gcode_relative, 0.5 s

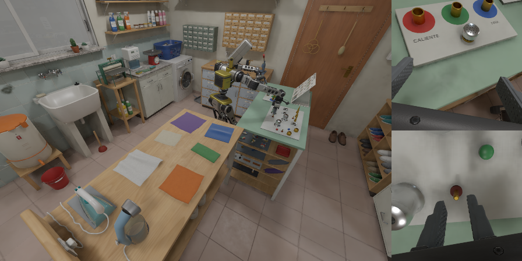R 114 -610 912, 0 0 -100, -85 -53 0, 28. L 519 -142 952, -11 -77 -63, -99 14 0, 110. Base. Camera -1332 -1322 1797, 44 64 -63, 83 -56 1

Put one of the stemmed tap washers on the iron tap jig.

T1 G91 G1 X1.6 Y-1.2 Z-15.5 A0.0 B0.0 C0.0 S20.4
